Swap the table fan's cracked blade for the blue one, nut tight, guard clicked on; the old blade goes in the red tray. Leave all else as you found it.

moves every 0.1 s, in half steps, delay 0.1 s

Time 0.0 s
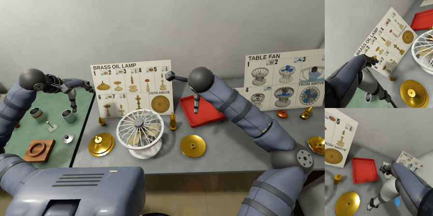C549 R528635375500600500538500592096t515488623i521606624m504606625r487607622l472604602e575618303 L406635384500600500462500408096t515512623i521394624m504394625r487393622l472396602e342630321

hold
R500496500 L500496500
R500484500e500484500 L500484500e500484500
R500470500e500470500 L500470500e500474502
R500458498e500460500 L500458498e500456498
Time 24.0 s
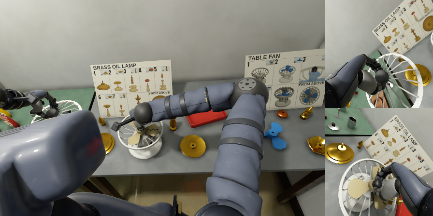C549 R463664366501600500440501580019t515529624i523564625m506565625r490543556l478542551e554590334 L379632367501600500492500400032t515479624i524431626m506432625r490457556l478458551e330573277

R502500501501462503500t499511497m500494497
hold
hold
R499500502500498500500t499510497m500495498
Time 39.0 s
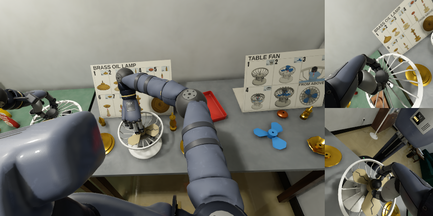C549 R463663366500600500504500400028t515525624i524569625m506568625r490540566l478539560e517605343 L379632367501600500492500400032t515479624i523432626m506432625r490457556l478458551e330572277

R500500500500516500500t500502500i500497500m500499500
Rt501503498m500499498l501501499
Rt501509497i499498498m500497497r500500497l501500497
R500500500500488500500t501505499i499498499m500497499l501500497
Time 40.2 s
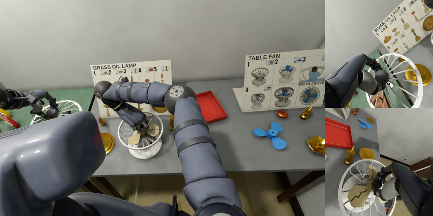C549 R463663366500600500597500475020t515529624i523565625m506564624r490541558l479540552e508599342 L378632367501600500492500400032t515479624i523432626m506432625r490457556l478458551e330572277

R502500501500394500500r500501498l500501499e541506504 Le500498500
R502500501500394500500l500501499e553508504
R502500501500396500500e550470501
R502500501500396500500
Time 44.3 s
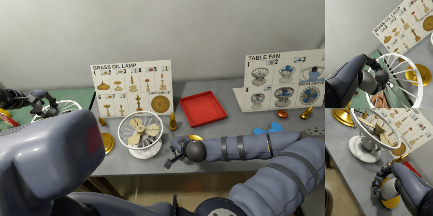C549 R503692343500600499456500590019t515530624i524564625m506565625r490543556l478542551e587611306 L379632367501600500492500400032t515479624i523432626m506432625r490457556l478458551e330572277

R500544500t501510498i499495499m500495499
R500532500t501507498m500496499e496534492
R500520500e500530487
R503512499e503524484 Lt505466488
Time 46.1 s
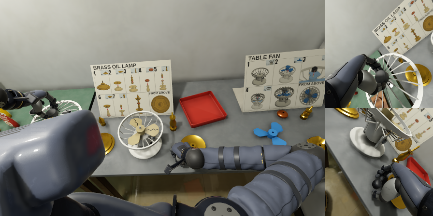C549 R503701343500600500457500590042t515518624i524576625m506575625r490542559l478540554e587621303 L379632367501600500492500400032t514479624i524432625m507432625r490457556l478458551e330572277

R500498500t500501500i500499500r500501503l500500503
R500490500r500500502
R500480500r500500502l501500502
R500460500
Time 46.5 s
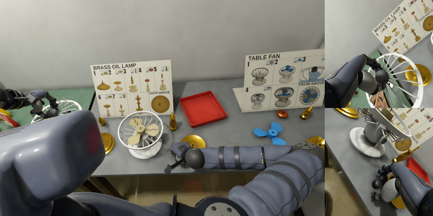C549 R503699343500600500457500590043t515518624i524576625m506575625r490541564l478540557e588620302 L379632367501600500492500400032t515479624i524432625m507432625r490457556l478458551e330572277

R501440498500498500500t500499500i500501500m501502500r500499501
R501422498500496500500l500499501
R498410499500494500500t500497500i500502500m500503500r500499501
R498404499500494500500t500498500
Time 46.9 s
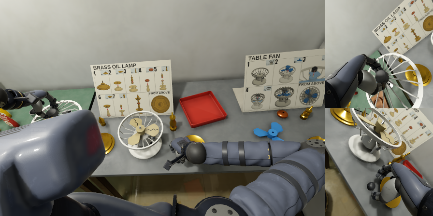C549 R503688343500600500455500589044t515517624i524577625m506577625r490540565l478540559e590614301 L379632367501600500492500400032t515479624i524432625m507432625r490457556l478458551e330572277

R498402499498494499500t500497500i500502500m500502500
R492406504498492499500i500502500e501442503
R482416511500492500500t500497500i500503500m500502500
R463440524500492500500i500502500
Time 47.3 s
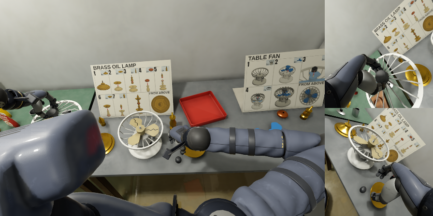C549 R502664344500600500450500587050t515514624i524579625m506579625r490540566l478539559e591600301 L379632367500600500492500400032t515479624i524432625m507432625r490457556l478458551e330572277

R442464536498492499500t500498500i500502500m500502500
R425482546500492500500
R415494551500492500500m500502500
R413498550500492500500i500501500m500501500e420492580
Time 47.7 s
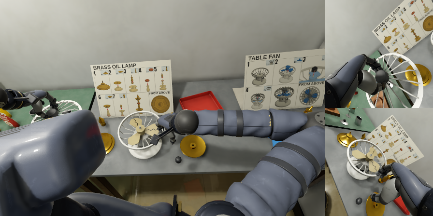C549 R488657352500600500445500583054t514512624i524581625m506581625r490540566l478539559e579597317 L379633367500600500492500400032t515479624i524432625m507432625r490457556l478458551e330572277

R414500548502494501500e421492570 Le498506499
R418502548502494501500
R425502544500494500500
R444502533502494501500
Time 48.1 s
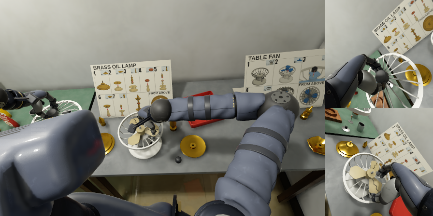C549 R472657361501600500441501581055t515512624i524582625m506582625r490540566l478539559e565596328 L379633367500600500492500400032t515479624i524432625m507432625r490457556l478458551e330572277

R466502521
R487500508
R497500501499500502500
hold
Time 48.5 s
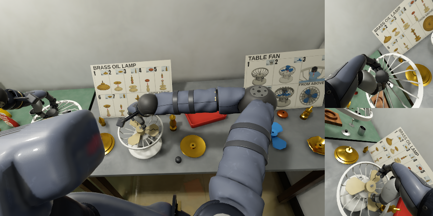C549 R463657366500600500439500579055t515512624i524582625m506582625r490540566l478539559e557596333 L379632367500600500492500400032t515479624i524432625m507432625r490457556l478458551e330572277

hold
R501506498
R501514498
R501524498
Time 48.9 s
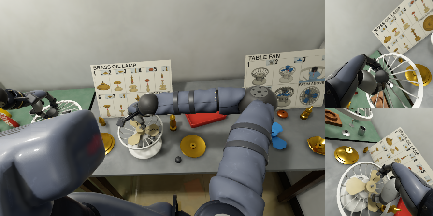C549 R463658366500600500439500579055t515512624i524582625m506582625r490540566l478539559e557597333 L378633367501600500492500400032t515479624i524432625m507432625r490457556l478458551e330572277

R499530497
R498534499
R500532500t500505500i500496500m500496500
R500522500t500512500i500488500m500488500
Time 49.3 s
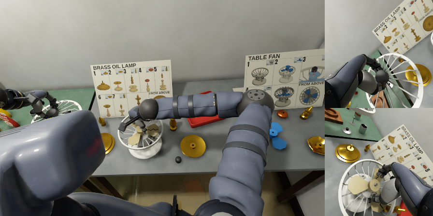C549 R463665366500600500439500579055t515512624i524582625m506582625r490540566l478539559e557602334 L379632367501600500492500400032t515479624i524432625m507432625r490457556l478458551e330572277

R500512500t500512500i500488500m500488500
R500506500t500511500i500488500m500488500
Rt500502500i500494500m500499500
Rt501502499i499499499m500498499
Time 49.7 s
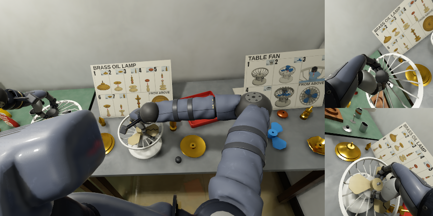C549 R463667366500600500439500579034t514522625i524570626m506571626r490540566l478539559e556603334 L379632367501600500492500400032t515479624i524432625m507432625r490457556l478458551e330572277

Rt501510498i499497499m500496498r500501498l501500498
Rt502517496i499494498m500492497r500500497
Rt501511498i499495499m500495499r500500497l501501497
R502498501t501511498r500500497
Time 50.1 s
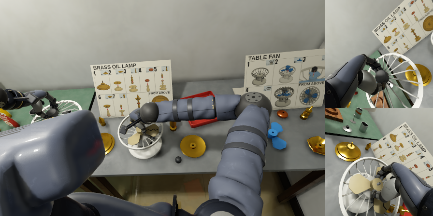C549 R463668366500600500439500579032t515523624i524570625m506571625r490540564l479539558e556603334 L379632367501600500492500400032t515479624i524432625m507432625r490457556l478458551e330572277

R502494501m500494498r500500497l501501498
R500490500t501510498m500495498r500500497l500500498
R500482500r500500497l500500498
R500474500
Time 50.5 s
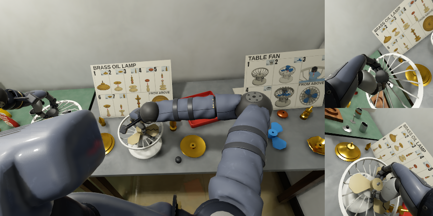C549 R463666366500600500439500579033t515522624i523570625m506571625r490540560l479540555e557602334 L379633367501600500492500400032t515479624i524432625m507432625r490457556l478458551e330572277

R500468500t500510498i500495499r500501497l500501498
R500464500
R501462498 Lt506464488m499516494
R501464498r500501499l500501498
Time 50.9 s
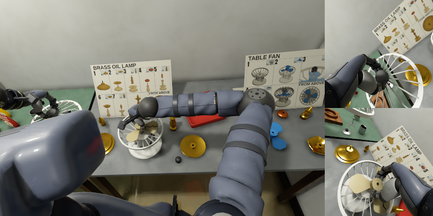C549 R463659366500600500439500579033t515522624i524570625m507571625r490541557l478541552e557597333 L379633367501600500492500400032t515479624i524432625m507432625r490457556l478458551e330572277

R500472500
R500480500
Rr500501499
hold
